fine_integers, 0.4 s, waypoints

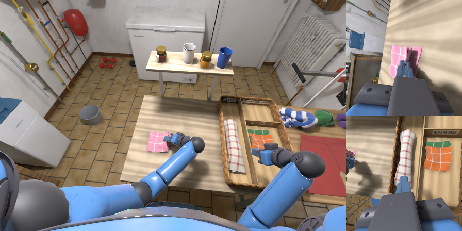R 392 -322 195, 50 18 -85, 27 -96 -4, 0. L 491 84 40, 38 69 -62, 0 -67 -74, 2. Base. Head 6 54. Camera 103 7 818, 58 6 -81, 10 -99 0
39206,-32212,19462,-28882,-3822,-8149,0,49100,8424,4016,-22676,1967,-4433,225,0,0,0,1003,9460

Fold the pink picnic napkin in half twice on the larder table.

39208,-32199,19464,-28879,-3823,-8150,303,49104,7989,3208,-22433,2030,-4360,357,-13,-12,1,1003,9460
